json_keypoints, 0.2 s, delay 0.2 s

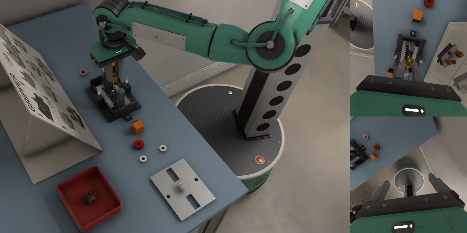R 496 -81 216, 0 0 -100, 0 -100 0, 110. L 587 225 111, -1 1 -100, 92 39 0, 19. Base. Camera 692 951 889, -24 -57 -79, -96 25 12
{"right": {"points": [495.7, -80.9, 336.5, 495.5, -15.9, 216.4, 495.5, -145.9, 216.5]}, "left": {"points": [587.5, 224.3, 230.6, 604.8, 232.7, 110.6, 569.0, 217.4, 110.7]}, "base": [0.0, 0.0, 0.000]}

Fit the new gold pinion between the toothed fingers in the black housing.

{"right": {"points": [494.2, -79.9, 337.1, 494.3, -14.9, 217.1, 494.2, -144.9, 217.1]}, "left": {"points": [589.3, 220.9, 202.7, 598.7, 225.2, 82.7, 580.3, 217.4, 82.6]}}
